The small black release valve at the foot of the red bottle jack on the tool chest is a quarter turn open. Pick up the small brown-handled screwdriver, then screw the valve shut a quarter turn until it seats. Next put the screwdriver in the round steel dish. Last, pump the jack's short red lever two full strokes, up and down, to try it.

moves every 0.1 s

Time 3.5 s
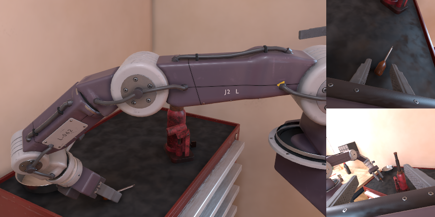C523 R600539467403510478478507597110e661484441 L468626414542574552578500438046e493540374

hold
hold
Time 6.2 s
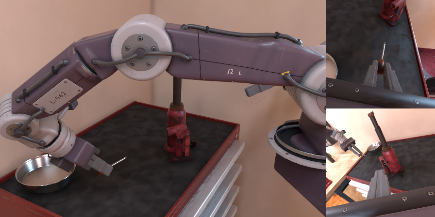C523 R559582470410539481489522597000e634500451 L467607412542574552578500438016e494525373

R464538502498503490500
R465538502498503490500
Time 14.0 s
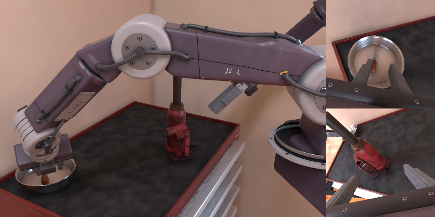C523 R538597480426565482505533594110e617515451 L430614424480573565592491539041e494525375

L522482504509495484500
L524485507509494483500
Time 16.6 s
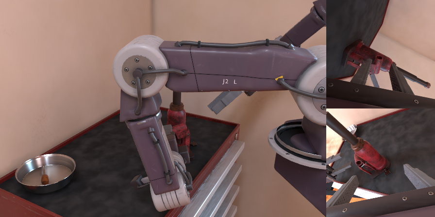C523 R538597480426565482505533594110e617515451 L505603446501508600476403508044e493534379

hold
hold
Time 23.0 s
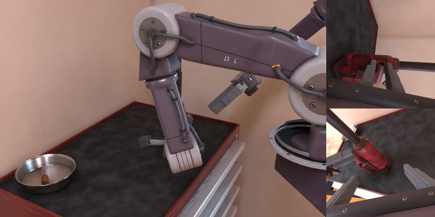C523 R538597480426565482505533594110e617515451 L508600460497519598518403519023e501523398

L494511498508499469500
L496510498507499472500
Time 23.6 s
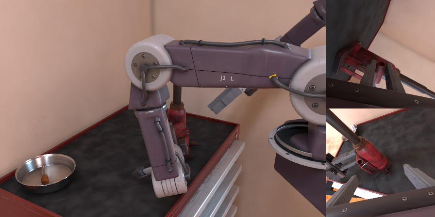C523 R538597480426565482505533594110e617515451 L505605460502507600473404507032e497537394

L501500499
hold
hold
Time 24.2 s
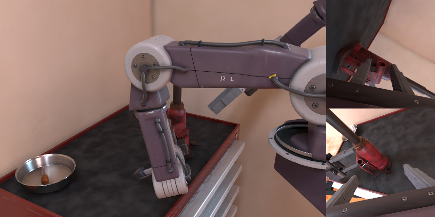C523 R538597480426565482505533594110e617514450 L505605459501507600473404507046e497537394

L501496481500500500532
L501492471
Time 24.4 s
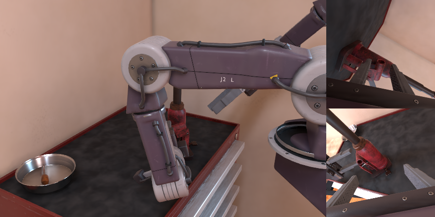C523 R538598480426565482505533594110e617515450 L505604455501507600473404507049e496537390

L501488466500500500540
L501482465501501500540
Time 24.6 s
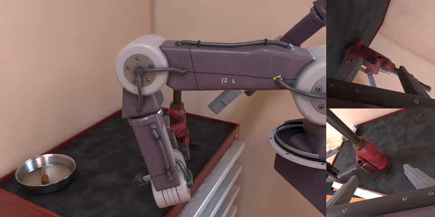C523 R538597480426565482505533594110e617514450 L505602447501507600473404507101e494535383

L501478468501501500524
L501480477
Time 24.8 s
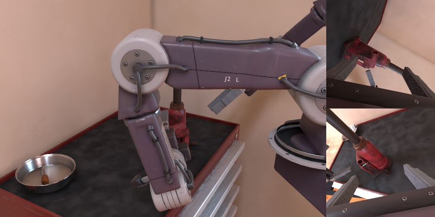C523 R538597480426565482505533594110e617515451 L505597441501507600473404507110e493531375

L502484485
L502491493
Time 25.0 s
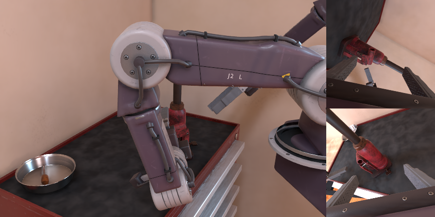C523 R538597480426565482505533594110e617515451 L505594438501507600473404507110e493528371

hold
L501498499
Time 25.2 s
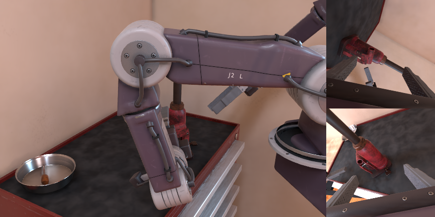C523 R538598480426565482505533594110e617515451 L505594438502507600473404507110e493527371

hold
hold
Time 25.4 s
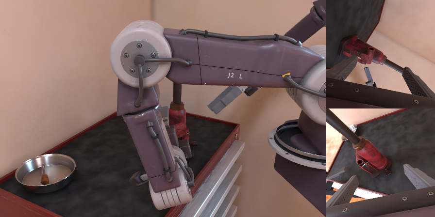C523 R538598480426565482505533594110e617515451 L505594438502507600473404507110e493527370

L501485491
L501472483
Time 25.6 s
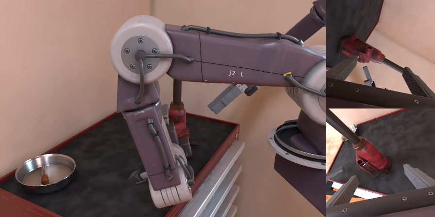C523 R538598480426565482505533594110e617515451 L505590436501507600473404507110e494525369

L502470480
L502476484
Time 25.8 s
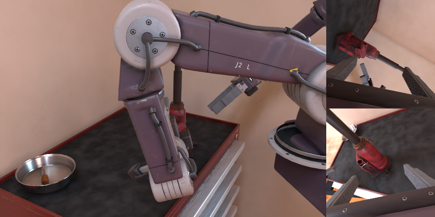C523 R538597480426565482505533594110e617515451 L505585432501507600473404507110e495518364

L502485491
hold
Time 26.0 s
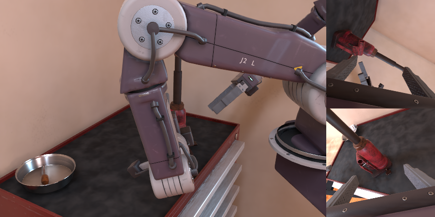C523 R538597480426565482505533594110e617515451 L505582431501507600473404507110e497515362

hold
hold
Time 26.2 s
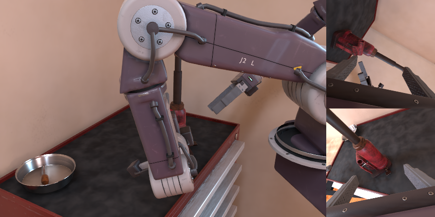C523 R538598480426565482505533594110e617515451 L505582431502507600473404507110e497515362

hold
hold
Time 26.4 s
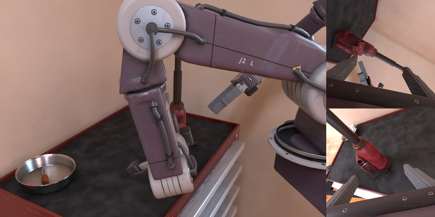C523 R538598480426565482505533594110e617515451 L505582431502507600473404507110e497515362

hold
L501499499
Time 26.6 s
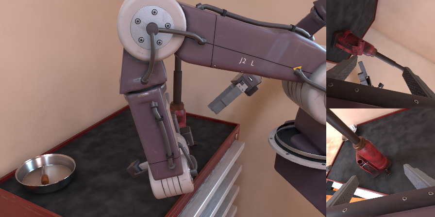C523 R538597480426565482505533594110e617515451 L505582431502506600473404507110e497515362

hold
hold
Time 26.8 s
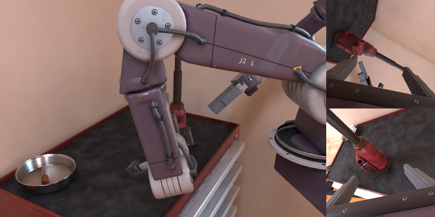C523 R538597480426565482505533594110e617515451 L505582431502506600473404507110e497515362

hold
hold
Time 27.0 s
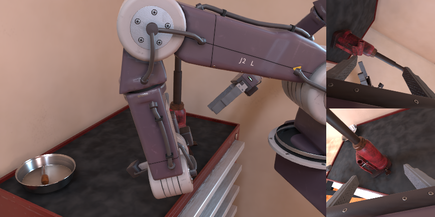C523 R538598480426565482505533594110e617515451 L505582431502506600473404507110e497515362

hold
hold
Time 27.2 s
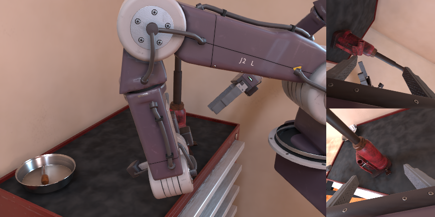C523 R538597480426565482505533594110e617515451 L505582431502506600473404507110e497515362

done
